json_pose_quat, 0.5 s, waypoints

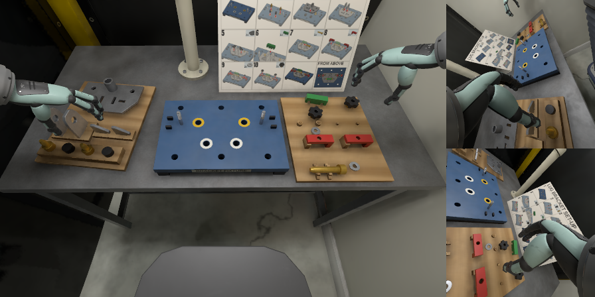R 481 -315 195, 0 -1 -100, 76 65 -1, 60, tips 13 3 104, 18 76 105, 3 76 105. L 418 303 164, 0 0 -100, -51 86 0, 72, tips 13 3 105, 18 -81 106, 3 -83 105. Base. Head 0 50. Camera 157 0 509, 50 0 -87, 0 -100 0
{"right": {"position": [0.481, -0.315, 0.195], "rotation": [0.000, -0.421, -0.907, 0.003], "gripper": 0.060, "thumb": [0.013, 0.003, 0.104], "index": [0.018, 0.076, 0.105], "middle": [0.003, 0.076, 0.105]}, "left": {"position": [0.418, 0.303, 0.164], "rotation": [0.001, -0.263, 0.965, 0.002], "gripper": 0.072, "thumb": [0.013, 0.003, 0.105], "index": [0.018, -0.081, 0.106], "middle": [0.003, -0.083, 0.105]}, "base": [0.000, 0.000, 0.000], "head": [0.002, 0.871]}

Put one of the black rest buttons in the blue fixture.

{"right": {"position": [0.481, -0.315, 0.194], "index": [0.017, 0.076, 0.105]}, "left": {"position": [0.418, 0.303, 0.157], "rotation": [0.000, -0.263, 0.965, 0.002], "gripper": 0.048, "thumb": [0.013, -0.010, 0.105], "index": [0.018, -0.067, 0.106], "middle": [0.004, -0.068, 0.105]}}
